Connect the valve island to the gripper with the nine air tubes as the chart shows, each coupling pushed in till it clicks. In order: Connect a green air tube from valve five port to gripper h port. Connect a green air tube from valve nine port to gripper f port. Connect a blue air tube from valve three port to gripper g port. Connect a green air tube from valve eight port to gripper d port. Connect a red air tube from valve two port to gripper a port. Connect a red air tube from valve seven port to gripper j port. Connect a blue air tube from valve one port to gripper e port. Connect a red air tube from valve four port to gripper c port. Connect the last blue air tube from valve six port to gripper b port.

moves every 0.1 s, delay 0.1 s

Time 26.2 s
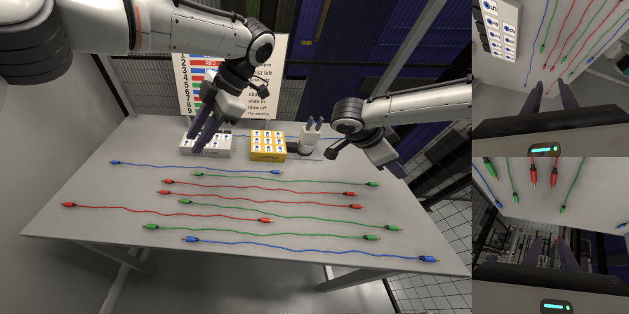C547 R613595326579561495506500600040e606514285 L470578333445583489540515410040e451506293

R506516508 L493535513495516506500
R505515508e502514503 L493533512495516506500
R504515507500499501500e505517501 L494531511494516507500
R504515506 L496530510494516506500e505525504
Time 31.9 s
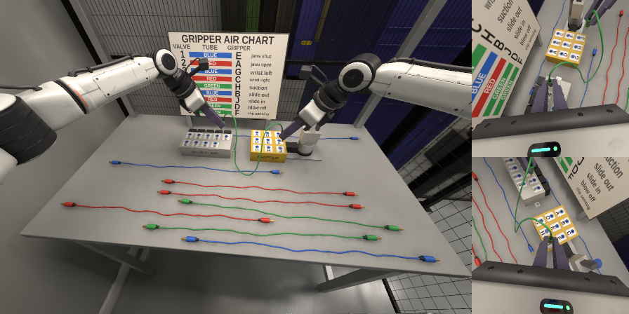C547 R538595363466587535566495575012e612532284 L486595380552582525539503408013e416539298

R480518508506504512500 L505518509502497488500
R486518506504503507500 L504517507502498492500
R492514503502501503500 L502514504
R496507501 L501508502
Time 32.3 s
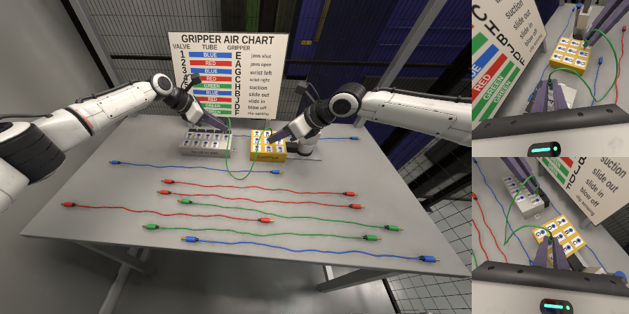C547 R531602366456579543570500571012e612539284 L488603383563572529543500409013e413549296

L501503500500500500500
hold
hold
hold
R502504501 L499503500
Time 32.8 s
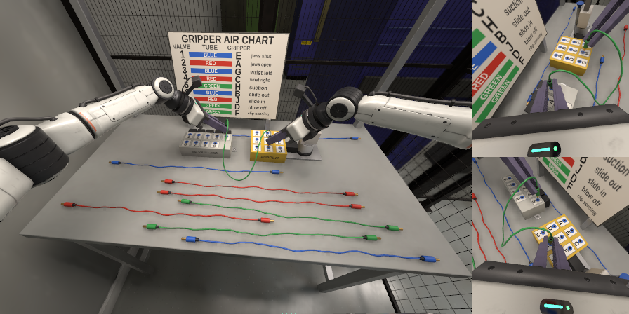C547 R530604366456578544570500571012e612540284 L489604384563572529543500409013e414551296

R503508502 L499507499
R502510501 L500509499
R501510500 L500509500
R500512499 L499511500
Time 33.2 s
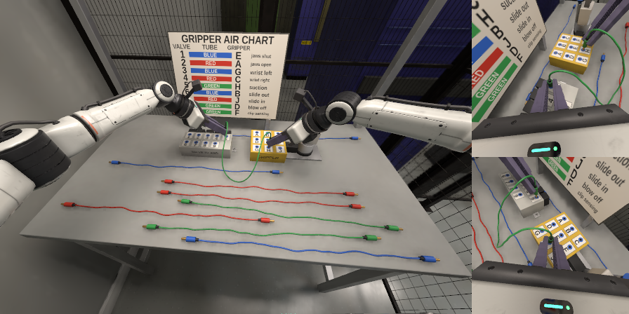C547 R531607367456578544570500572012e612541284 L489607383563572529543500409013e414552295

R501516499 L498516499
R502520499499501500500e499503501 L498519499
R502522498 L498520499e503504500
R502522498 L498520499
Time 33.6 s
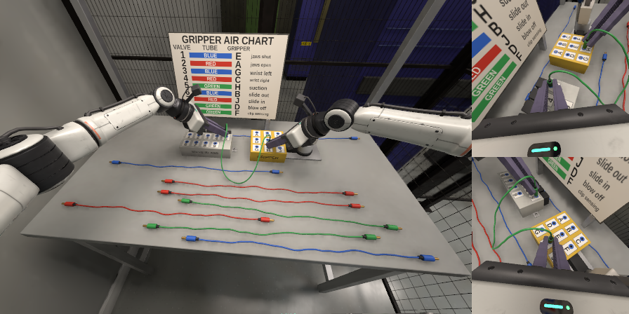C547 R531609368454576546570499571012e612542285 L489609384565570531543501410013e414555296

R502517499
R502511498 L498510499
R502506499 L499505499
R501502499 L499502500
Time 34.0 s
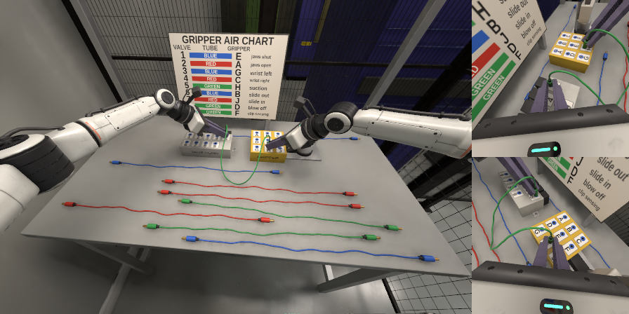C547 R531610368454576546570499571012e613543285 L489610384565570531543500410013e414555296

R501500499 L499499500
R501499499
hold
hold
R501499499499500499510 L499499499500500500510
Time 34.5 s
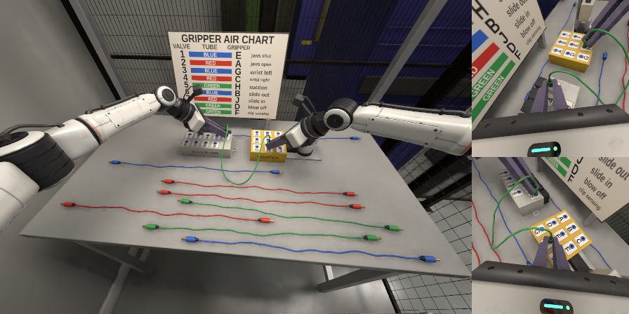C547 R531610367455578544570500571012e612542284 L489610383563572529542500409013e415553295

R501499499499500499507 L499499499500500500507
hold
R501499499500500500500
hold
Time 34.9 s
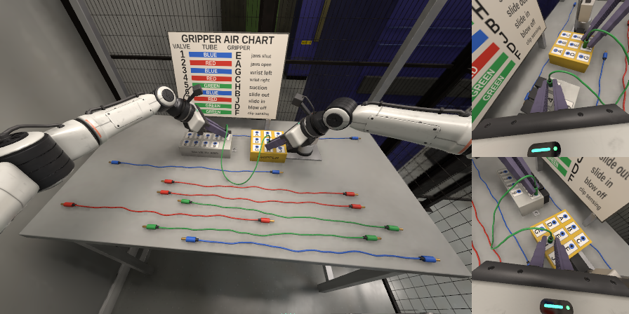C547 R531610367456578544570500571022e612542284 L489610383563571529542500409017e415553295

hold
R502498497 L498497499
R505492493 L495492497
R509483485499499498500 L489484493500500502500
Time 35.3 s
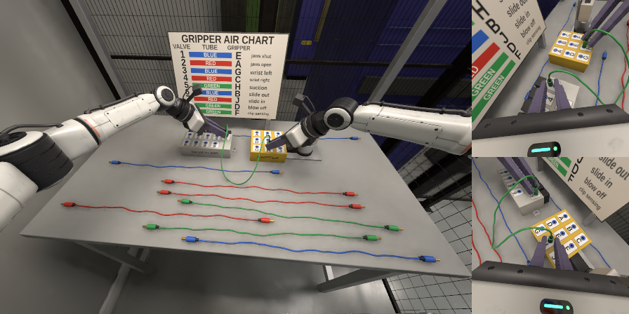C547 R531610367456578544570500571019e612542284 L488610383563572529542500409020e414553295

R515475477498498495500 L482477488499501505500
R520471471496497492500 L478473484499503509500
R524472468494496489500 L478474481498504514500e486468496
R526476467493494486500 L479478479497504517500e493466499
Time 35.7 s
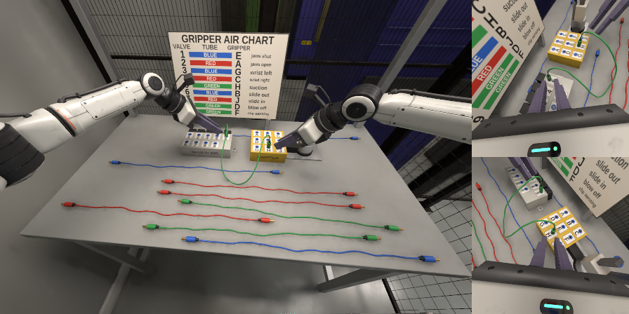C547 R538600357460582540569497573019e618536278 L481600378558576528541502409020e406546293

R528481468492494484500e503488495 L481481478497505517500e497470499
R530485469492494484500e504485492 L482486476497505518500
R531489468492494484500 L483490475496505518500
R532491469492494484505 L485492474496505518505
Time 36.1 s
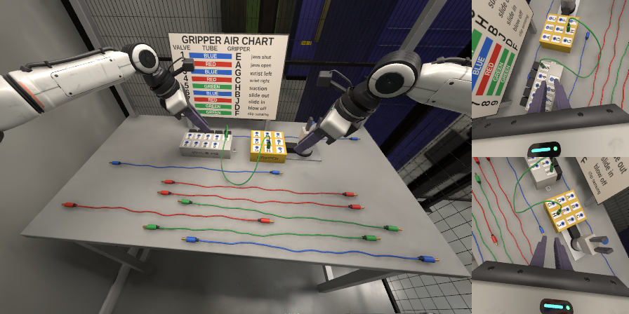C547 R550591343477593529561491579019e621529273 L472592368538590522533509406020e403533292

R533495470492494484500 L488494473497505518500e506477500
R533499470492494484500 L489499473497505518500
R534502471492494484500 L489501473497505518500
R534505472492494484500 L490504472497505518500
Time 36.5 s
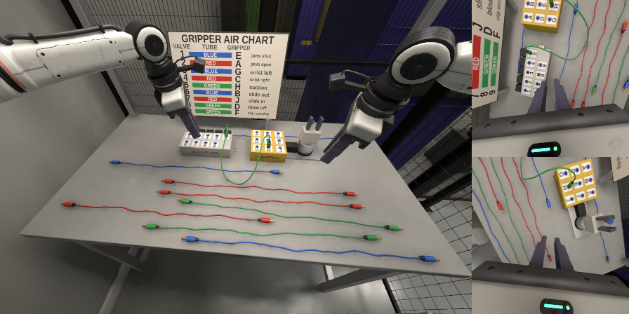C547 R562588331495598519552487584021e623525270 L467589358517597517525512404020e405524292

R533506473492494484500 L491506472497505518500
R533508474492494483500 L493508472497504518500
R533511476493495484500 L494510473496504518500
R532513477493495484500 L494512474496505518500e521493506
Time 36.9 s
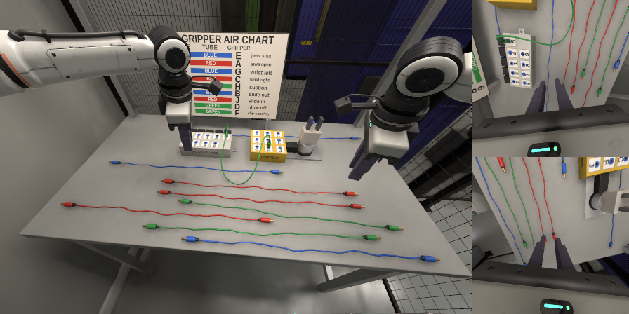C547 R579590317520598507539485591024e625525267 L462591344487598512513514402025e410520293

R530514478492494484500 L495513474497505518500
R529514479492494484500e499501502 L496514474497504518500
R528515481493494484500 L497515476497504518500
R526516483493494484500 L497515478497505518500
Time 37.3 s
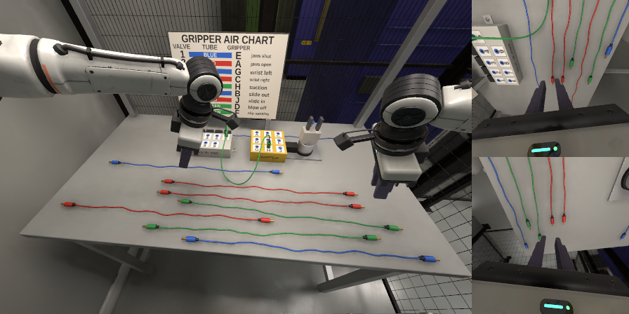C547 R592596308543590499528488595024e626527267 L460597333461592510502511401025e420518296

R523517483493495485500 L498516479497505517500
R521517485493495485500 L498517481497504517500
R520517487493494484500 L498517483497504518500e538512505
R517518489493494485500 L499517485497505517500e541508502
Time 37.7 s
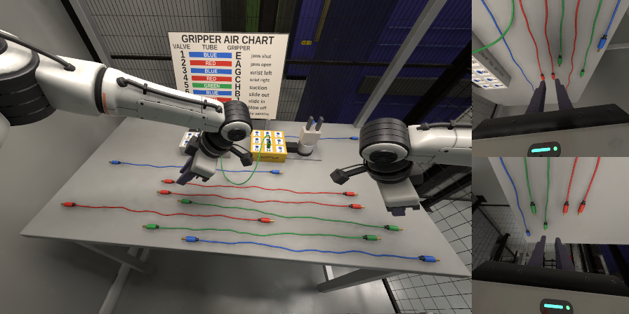C547 R603604300563578495517493598024e624530270 L459604323439578509493506400025e433522299

R515520490494495488500 L500519486498504515500e538511500
R512519492496497491500 L500518489499503510500e527515500
R508515495498498495500 L500515493499502506500e515514500
R504510497499499498500 L500510496e507508500
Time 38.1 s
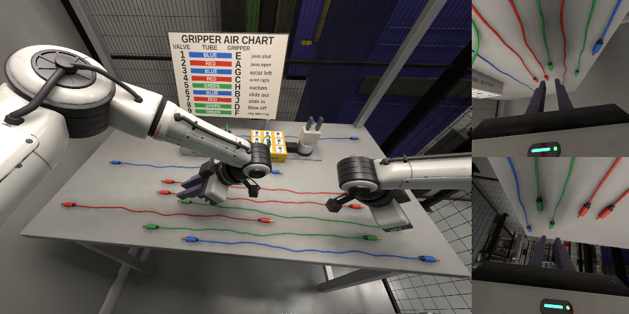C547 R610612296577563494509499600024e620535276 L458612317423563512486501401025e449528300

L500505498
hold
R500500500
hold
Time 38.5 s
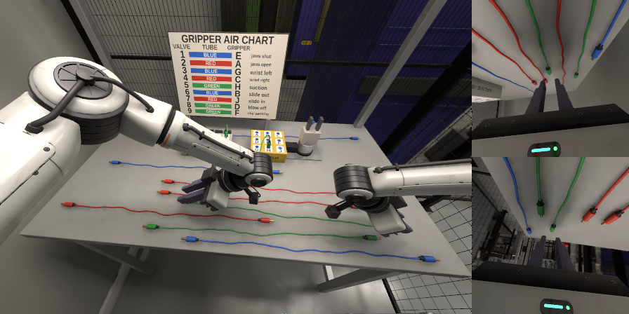C547 R611615295579562494508500600024e619536276 L458615316422561512485500401025e451530300

R500503500500501500497 L501503500500500500497
R500508501500504500500 L501508500500499500500
R501514502500505500500 L500514500
R501518501500503500500 L500518500500499500500
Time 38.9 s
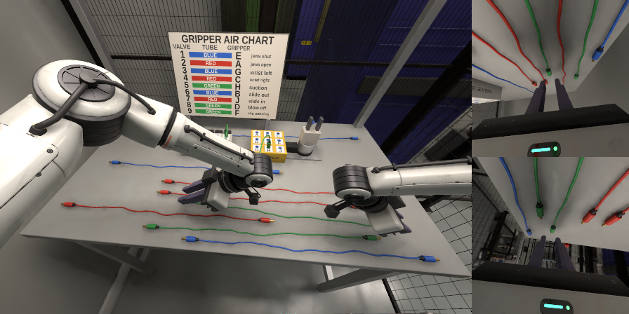C547 R611617295578562492511500599024e619537277 L459617316422561511486500401025e451531300

R500517500500501500500 L500516499
R500512500 L500511499
R500507500 L500507500
hold
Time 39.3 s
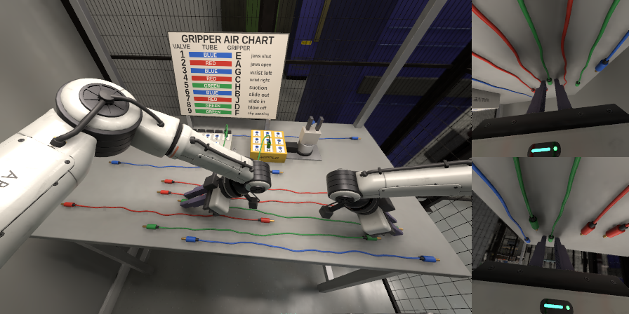C547 R612623296578561489514500599021e617541279 L458623316422561510487500401022e452536300

hold
R499501500500500501478 L500501500500500499479
hold
hold
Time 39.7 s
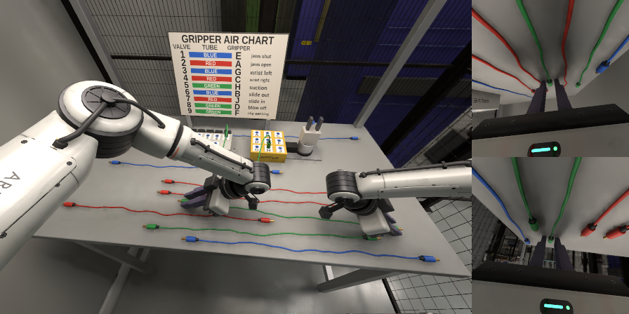C547 R612624296578561489514500599021e617541280 L458624316422561511487500401022e452536300

hold
hold
hold
R500501501
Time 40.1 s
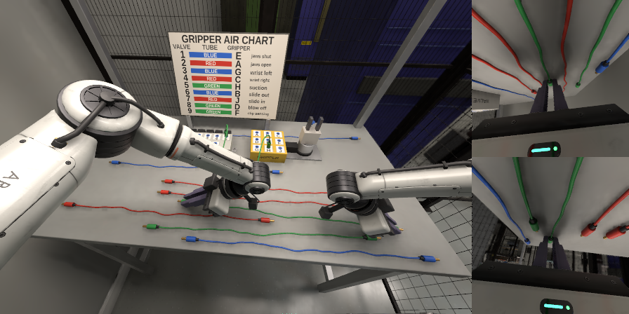C547 R611624296578562489514500599013e617541279 L459624316422562511487500401013e452536300

hold
hold
R499495502500500501500 L501495502500500499500
R497488504502501502500e503489498 L501488503500500497500
R494479507504504505500 L501480505500499494500
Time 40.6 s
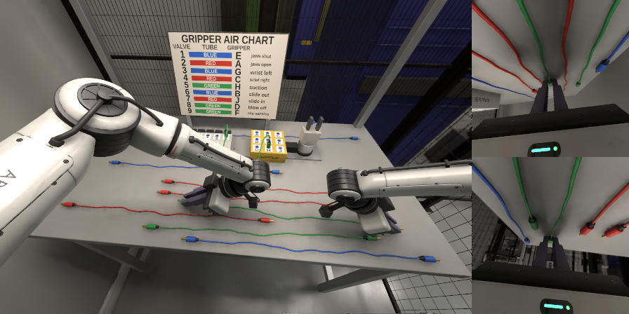C547 R611622296577563489514500599012e617540279 L459622316423563511487500401013e452536300

R491474510507506508500 L502476507500497490500
R489474514509508510500 L503477509501497487500e474474499
R487477517510509511500 L504479511501497486500e471475497
R484479519510508511500 L505481514501497485500e472482497
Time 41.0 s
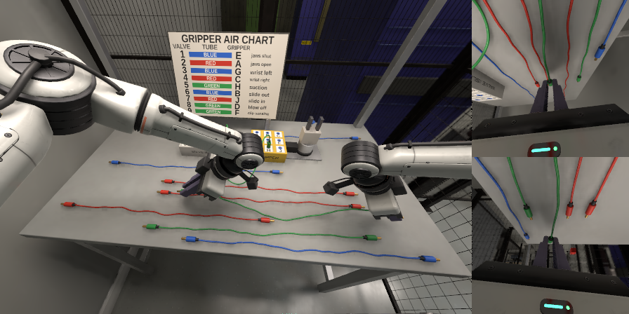C547 R607613300569572490523492597012e621534274 L460613319432573509490503401013e443526300

R481480522510508511500 L505483516501497485500e471486496
R479480525511509512500 L506484517501497485500e473488495
R478481527511509512500 L507484518501497485500
R476482529511508512500 L507485520501497485500
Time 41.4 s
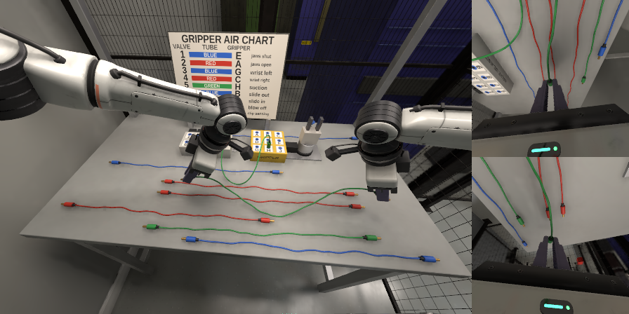C547 R598602311552585495540481590012e623529272 L463605327453588507496506400013e430519298

R474484530511508511500 L507487521501497485500
R473485531511508511500 L507488522501497484500
R473486532511508512500 L507489522501497484500
R472487533511508512500 L508491523502497485500
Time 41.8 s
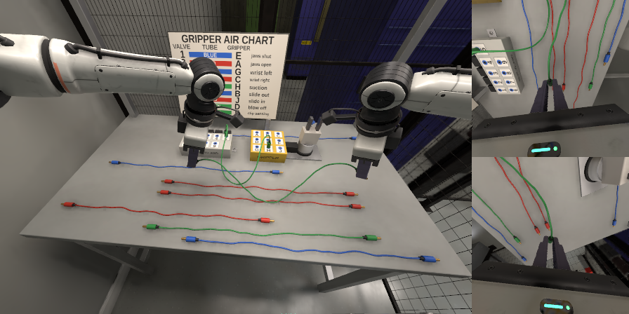C547 R586595325536593504554475580012e620527274 L466599337475596507503508400013e420518296

R472488533511508512500 L509492523502497485500
R472490534511508512500e492495508 L509492523501497485500
R471492534511509512500 L508493524501497485500
R471493533511509512500 L508496523502497485500e490507498
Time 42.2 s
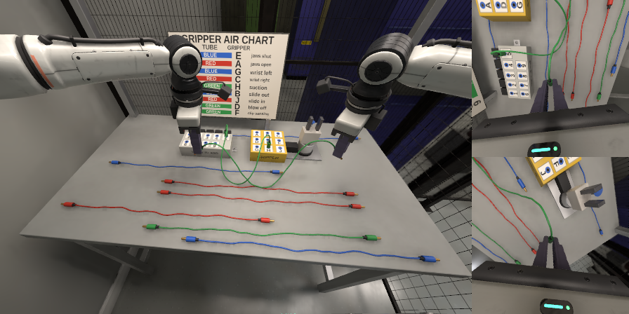C547 R574590340520597516569475568012e617525278 L470595347497600508509508401013e414520295

R472496533511508512500 L508497523502497484500e490507498
R473497532511508512500 L508498522501498484500e491512499
R474499531511508513500 L507499522501497484500
R475501530512508513500 L507501521502497485500
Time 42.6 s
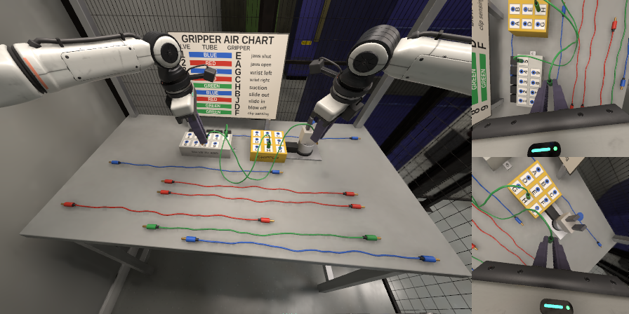C547 R561588354505595530582479554012e613526282 L473594357520597509515506401013e410525294

R476504528511508512500 L507503519502497485500
R478506526511508512500 L506504518502497485500
R480509524511509512500 L505506517501497485500
R481512521511509512500 L505508515501497485500
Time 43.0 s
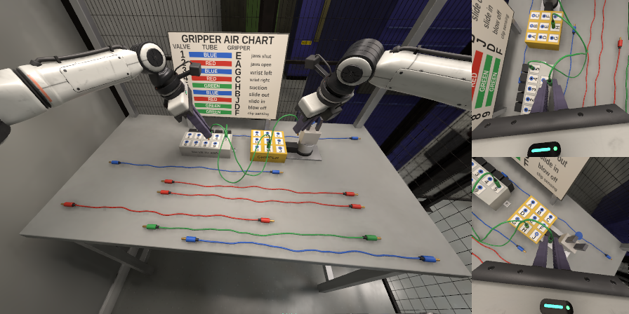C547 R551590367493589545591487540012e611530285 L476595365541590513521504402013e407532294

R483515519511508511500 L505510513502497485500
R486521516509506509500e500514501 L504514512502497488500
R488526513507504507500e497514504 L503517510501498491500
R492524509504502504500 L503515507500499495500
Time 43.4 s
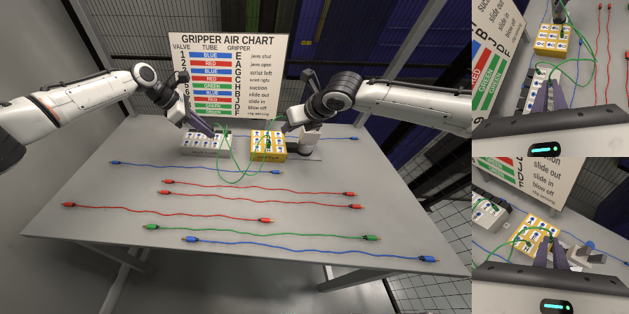C547 R544598375486580559596497528012e610536286 L478600371558580517526501403013e405542293

R496518505 L502512504
R499509502 L501505501
R500503500
hold
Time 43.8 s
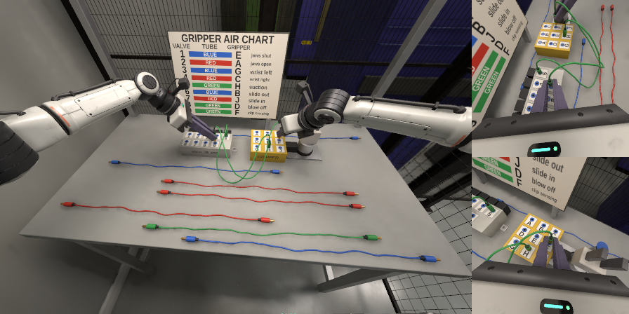C547 R542604377484578561596498527012e609540287 L478604372560578517526501403013e406546293

L500500500
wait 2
R500502500500500501500 L500502500
R501504501 L500505501
R501507501500501501500 L500507501500500499500
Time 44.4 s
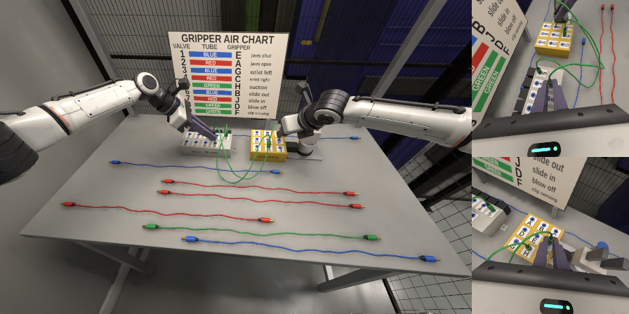C547 R542605377484578561596499527012e609540287 L478604372560578517526501403013e406546293

R500509500 L500508500e501501501
R500512499500500500500 L499512500
R500516499 L499517500
R500520498 L499523500
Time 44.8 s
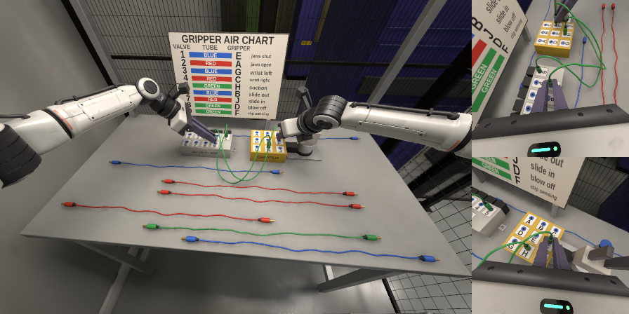C547 R543608377484577562596499526012e609542288 L478607373561577517526501404013e406548294

R500522498 L498528499
R500522498 L499525500
R501519498
R501511498 L499511500
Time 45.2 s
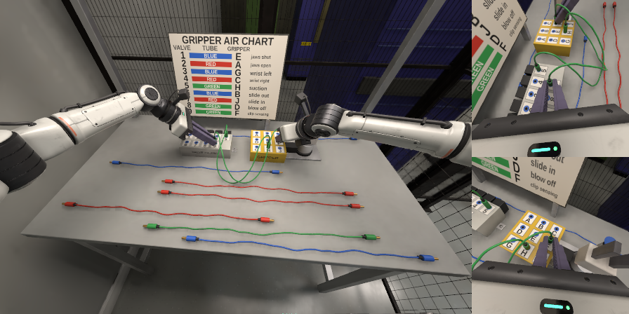C547 R542611378483575564596499526013e609545288 L478611374563576518526501404013e407551294

R501505499 L499505500
R500502499 L499501500
R500499499 L499499500
L499498500
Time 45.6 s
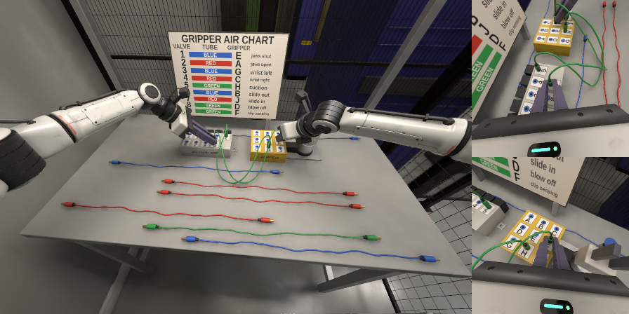C547 R542610377483577561596500527012e609544287 L478610373561577517526500403013e407550293

hold
hold
R501499499499500500510 L499498500500500501510
R501499499499500500507 L499498500500500501507
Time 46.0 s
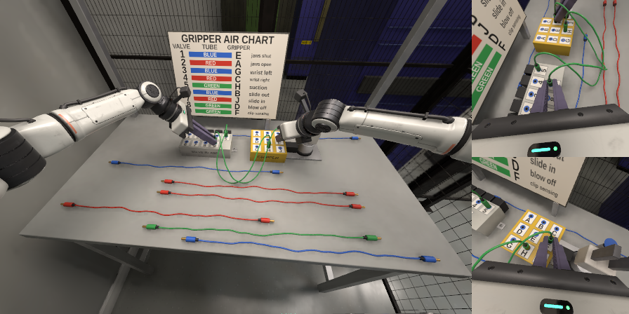C547 R542610377484578561596499526012e609543287 L478610373561578517526500403013e407549293

R500499499500500500500
hold
R501498496 L498498498
R501494490 L494493498
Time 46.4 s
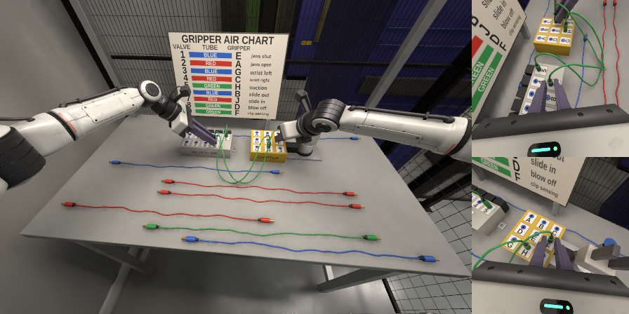C547 R542610377483578561596500527019e609543287 L478609373560578517526501403020e407549293

R501487481498499498500 L487484496500500502500
R502481471496497496500e510485492 L479474493500501505500
R501479466494494493500 L472470492499502509500
R501481466492492491500 L469472491498503512500e492471497
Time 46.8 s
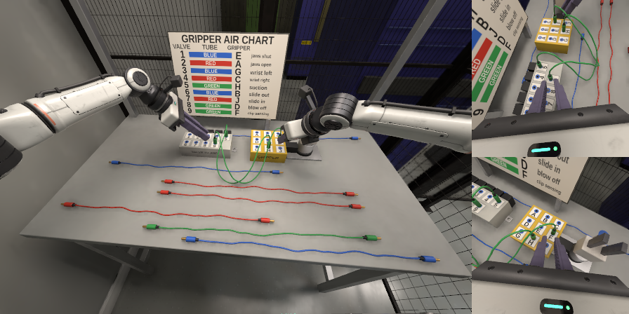C547 R543603367485581557595497530019e612540284 L471601371556581516525502403020e402544291

R500484470490491489500 L467476491498503514500
R500486474490491488500 L466479490499503516500
R498489476489491488500 L465483490499503516500
R498491479489490488500 L464486490498503516500
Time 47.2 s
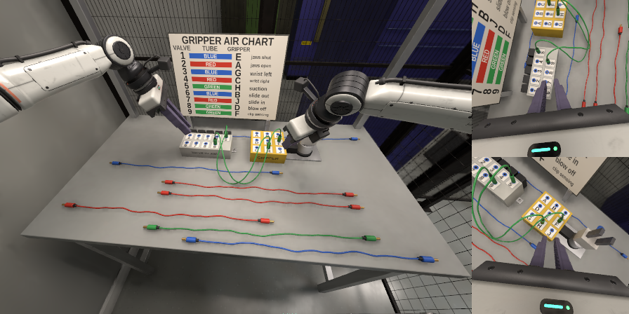C547 R543597354492589544589486543019e612533284 L456591366537592513521506402020e399533290

R498494482489490488505 L464490491498503516505
R498496485490491488500 L463492491498503516500e499482495
R497498488490491488500e479489513 L462495491498503516500
R497499490490491488500 L463497491498503516500
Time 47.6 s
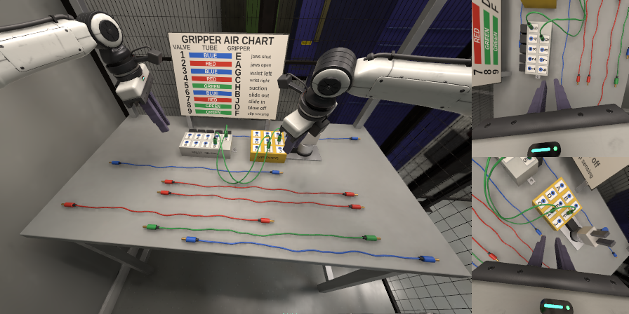C547 R542594346504596529578479559024e606527289 L439586362515598510515508401020e398525288

R497501492490491488500 L463500491499503516500
R497504493490491488500 L463502491499503516500
R496505495490491488500 L463505492498502516500
R496506497490491488500 L464507493498502516500
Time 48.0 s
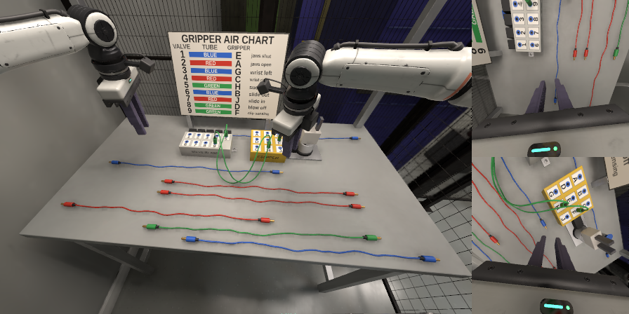C547 R541594343516597517567476571024e595524295 L425586359494599508509509401025e396521286

R496508498490491489500 L465508493499503516500e497496497
R496509499490490489500 L466510493499503516500e497497497
R496510500490490488500 L467511494498503516500e499500499
R496511502490491488500 L468513496498503516500
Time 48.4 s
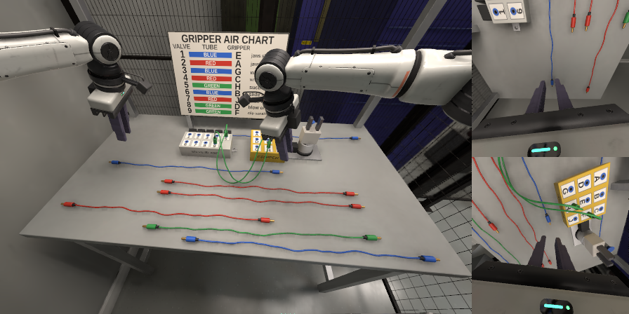C547 R539598342534594504549479585024e582525301 L407590355467594507502508400025e394520284

R496511503491491489500 L470515497499503516500
R497511503491490489500 L473516497499503515500
R497512503491490488500 L475516499499503515500
R497513504491491488500 L476517501499503516500
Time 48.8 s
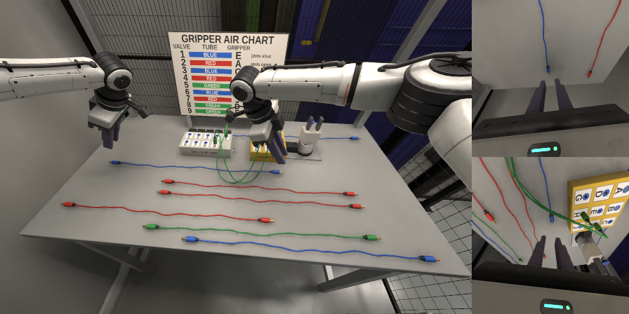C547 R537603343550586496533485593024e566529304 L394596354446584507496505400025e394522285

R497514504491491488500 L478519502499503516500
R497514504491490489500 L481520502499502516500
R497514503492491490500 L484521505499502514500
R498515503493493491500 L486524509499502511500e514525511
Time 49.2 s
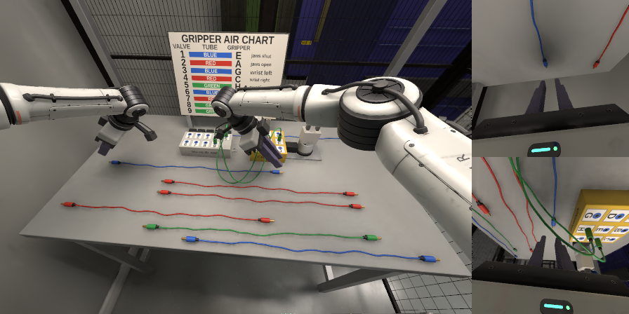C547 R536609345565575492517495598024e549537304 L385605355428569508491502400025e399528289

R498515503495495494500 L490524510499502508500
R498512503 L494520508500501504500
R499507501 L498512506
R500503500501499500500
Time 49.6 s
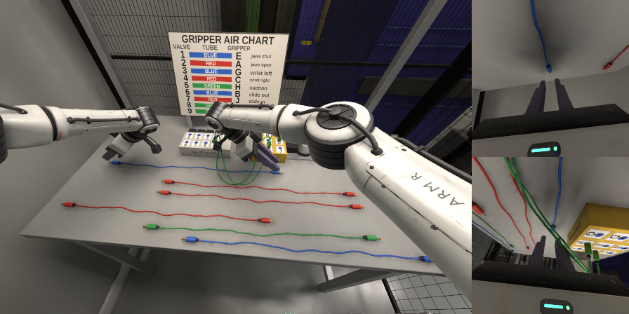C547 R535615346571570491512500599024e539545302 L381615359422562508490500401025e405538293

hold
hold
hold
R502505501500499500497 L502505498500499500497
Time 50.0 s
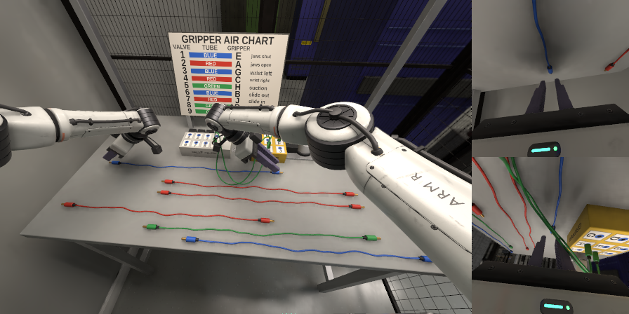C547 R535615346571570492511500599024e539545302 L381615359422562508489500401025e405539293

R503511502499498500500 L504511496500498500500
R502516502499498500500 L504516497
R500517501500498500500 L502518498500499500500
R500515500 L500515499
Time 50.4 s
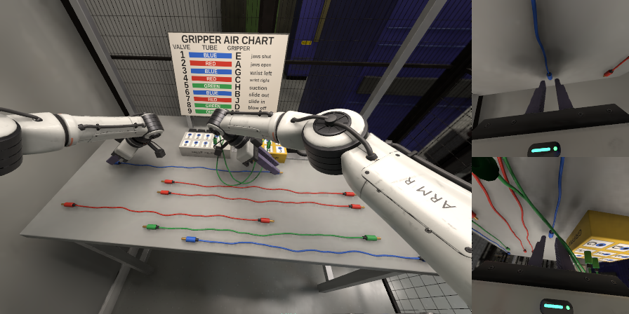C547 R536621346571570493508501600021e538547301 L382620358422562507491500400022e406542294

R500510501 L500510500
L501504500
R500501500
L500501500
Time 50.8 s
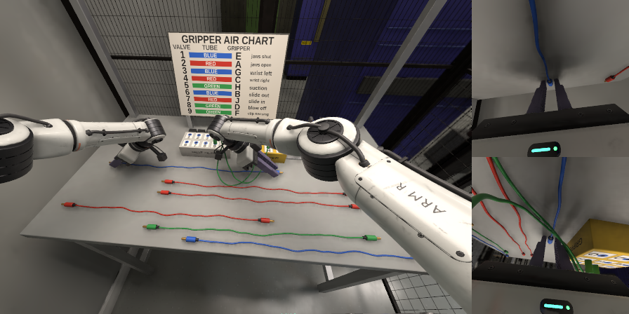C547 R536624346572569494508500600021e537551301 L382624358421562507492500400022e408545294

R500501500500500500478 L500501500500500500479
hold
hold
hold
hold
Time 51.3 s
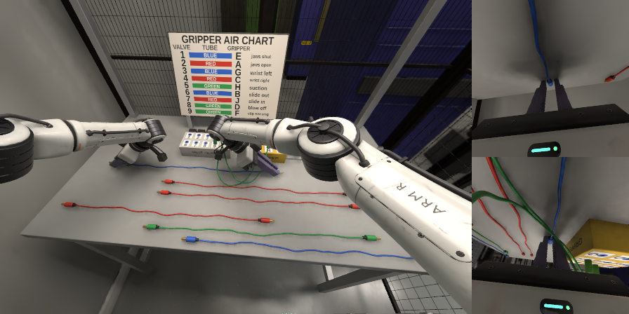C547 R536624347572569494508500600013e537551301 L382624358421561507491500400014e408545294

hold
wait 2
R500494500501501501500 L501495501500499499500
R499487500502502502500 L503488501500499497500
R499480502504504505500e515478507 L507479502501498493500
